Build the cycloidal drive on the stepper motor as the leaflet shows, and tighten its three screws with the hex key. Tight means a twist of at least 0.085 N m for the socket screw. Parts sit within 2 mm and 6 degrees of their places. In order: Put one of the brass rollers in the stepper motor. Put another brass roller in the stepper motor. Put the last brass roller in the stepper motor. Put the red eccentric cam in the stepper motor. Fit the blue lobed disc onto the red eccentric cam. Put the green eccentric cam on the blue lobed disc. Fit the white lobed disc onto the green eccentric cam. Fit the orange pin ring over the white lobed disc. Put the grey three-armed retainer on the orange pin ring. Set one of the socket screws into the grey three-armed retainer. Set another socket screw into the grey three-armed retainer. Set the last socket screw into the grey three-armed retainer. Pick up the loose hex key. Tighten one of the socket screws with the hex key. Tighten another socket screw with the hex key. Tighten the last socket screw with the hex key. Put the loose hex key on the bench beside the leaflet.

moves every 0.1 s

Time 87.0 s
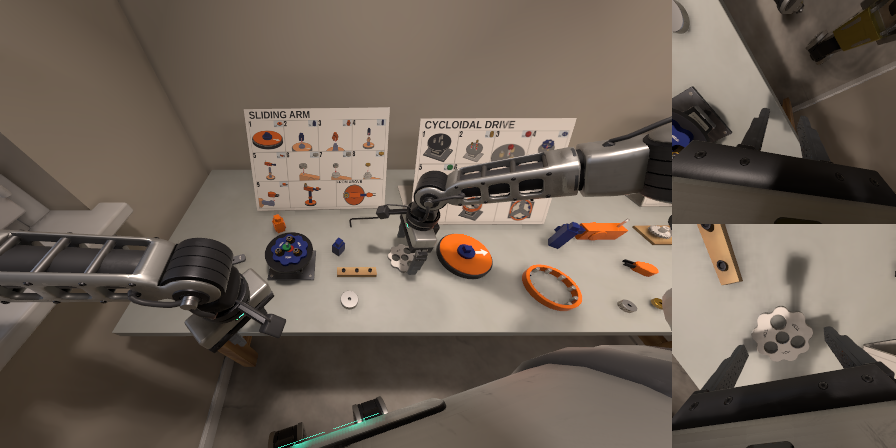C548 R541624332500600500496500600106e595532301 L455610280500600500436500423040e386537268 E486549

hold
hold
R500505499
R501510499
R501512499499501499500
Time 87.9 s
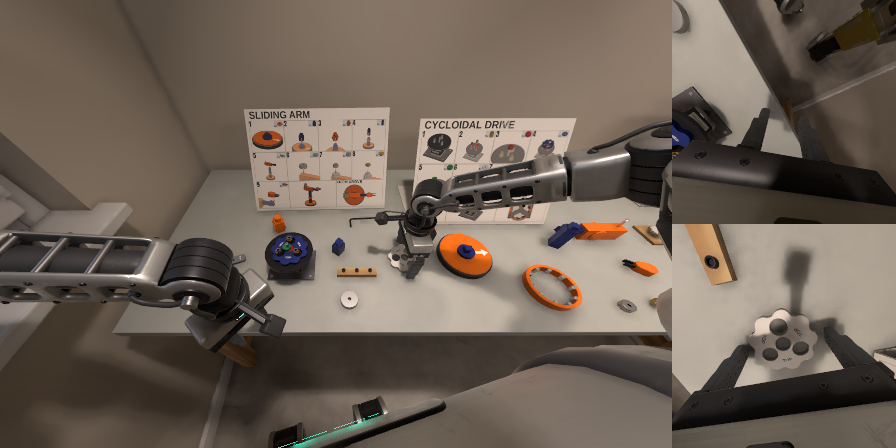C548 R541629331500600500497500600106e593534302 L455610280500600500436500423040e386537268 E486549

R500500500500500500460
R500500500500500500460
R500500500500500500460
R500500500500500500490
R500500500500500500490
R500500500500500500490
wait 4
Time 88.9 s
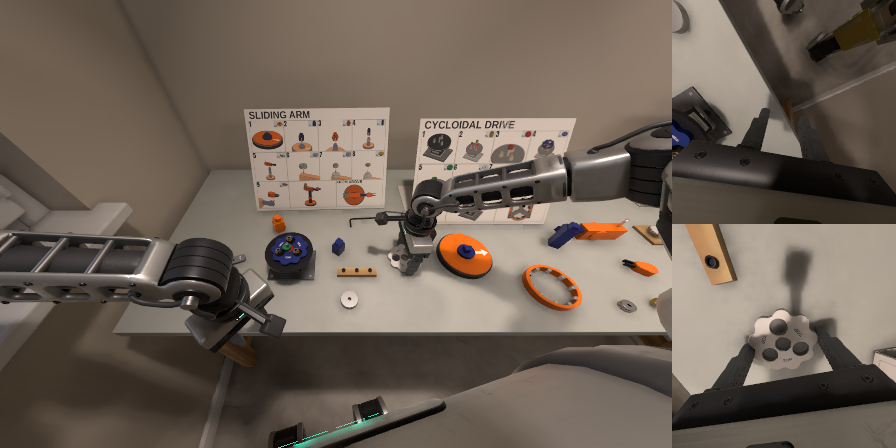C548 R541629331500600500497500600087e593534302 L455610280500600500436500423040e386537268 E486549

R500492500500499500500
R498484500500498500500
R489476500500496500500
R478471499500494500500
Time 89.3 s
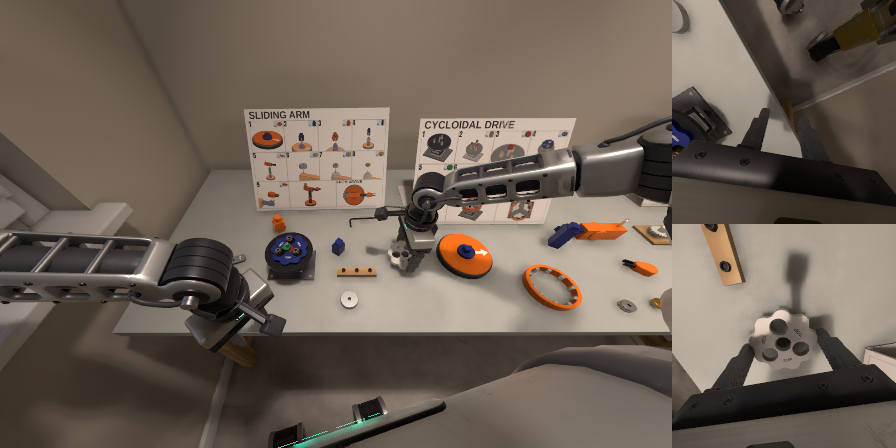C548 R540623331500600500494500600087e594532302 L455610280500600500436500423040e386537268 E486549

R463468498500493500500
R453469497500492500500e472487520
R448469497500491500500e466487522
R447470497500491500500e463488520
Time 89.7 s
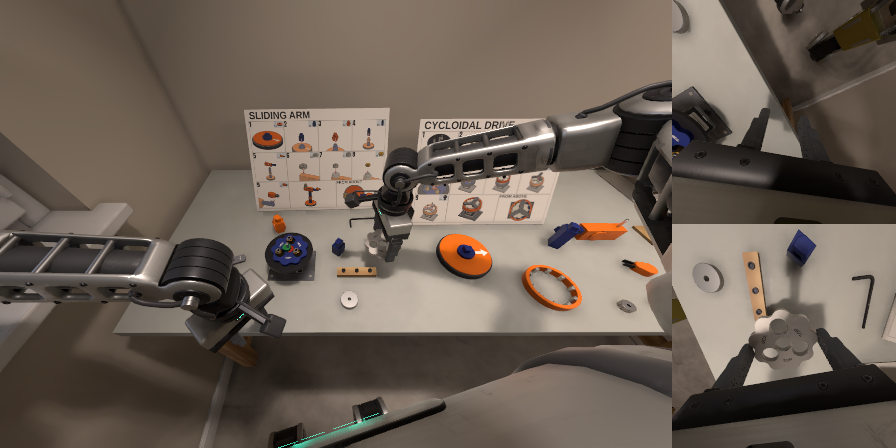C548 R521610330500600500482500598087e584527309 L455610280500600500436500423040e386537268 E486549

R446473496499491500500e458490519
R444477496500491500500e454492517
R442484497500491501500e452496514
R441489497500491501500e447498511
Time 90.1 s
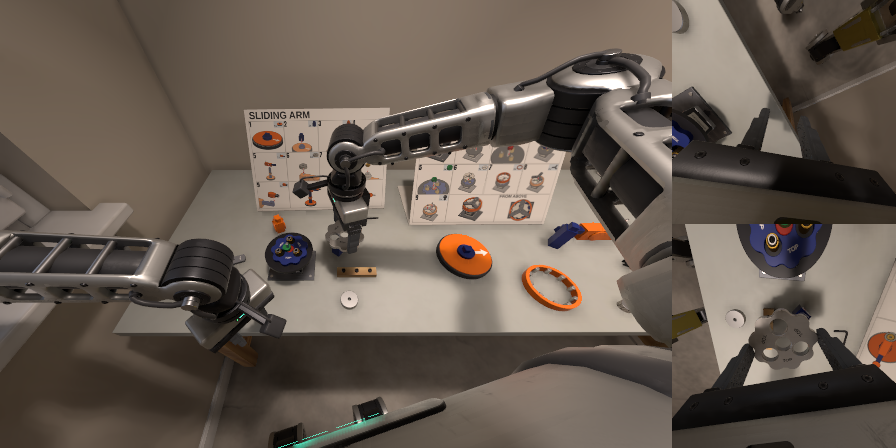C548 R496600329501600500468501595087e564524316 L455610280500600500436500423040e387537268 E486549

R440493496500491501500
R441496496501491500500
R447501496501491500500
R456506497500492501500
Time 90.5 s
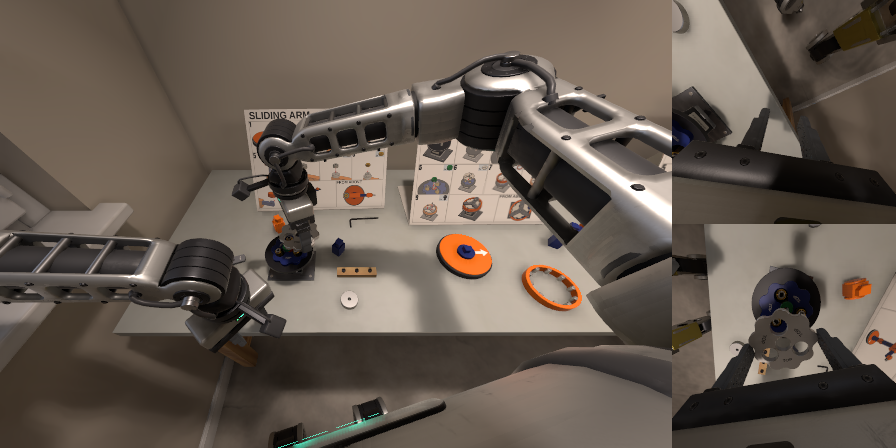C548 R471598327501600500456501590087e540525318 L455610280500600500436500423040e387537268 E486549

R475512499500494501500
R492516500
R500511501501499501500
hold
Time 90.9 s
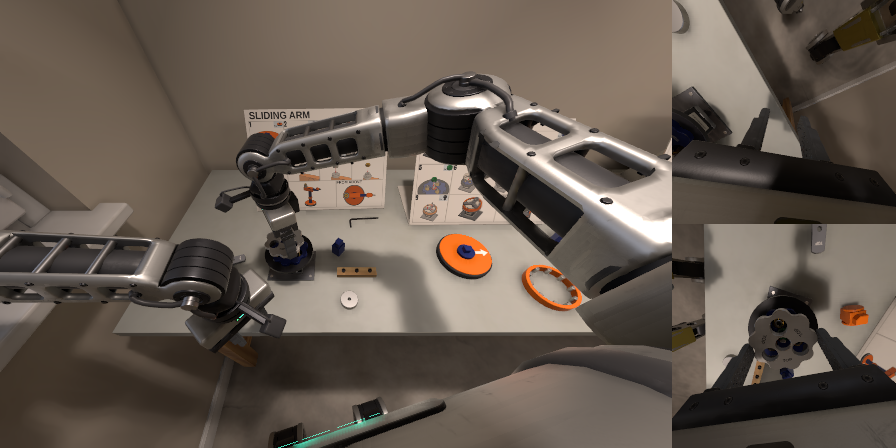C548 R464603327500600500450500587087e533529317 L455610280500600500436500423040e386537268 E486549

R501500501500499500500
hold
hold
R500503499500501500500
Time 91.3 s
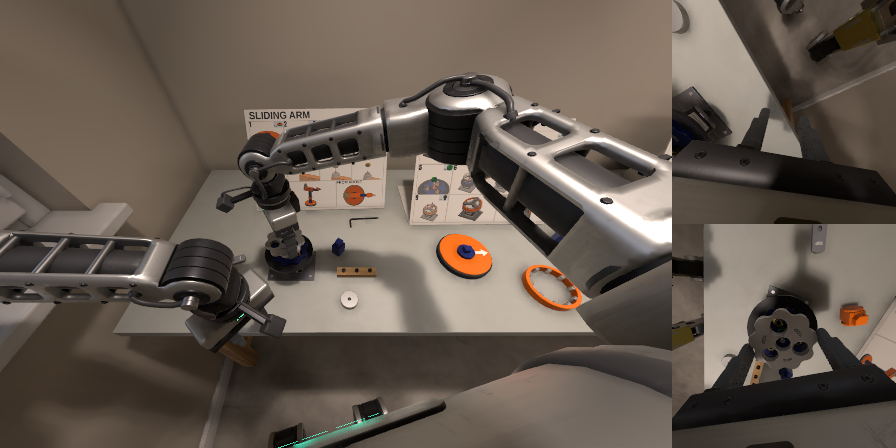C548 R464603327500600500450500586087e533529317 L455610280500600500436500423040e386537268 E486549

R500506499
R500508500
R501509500
R501509500
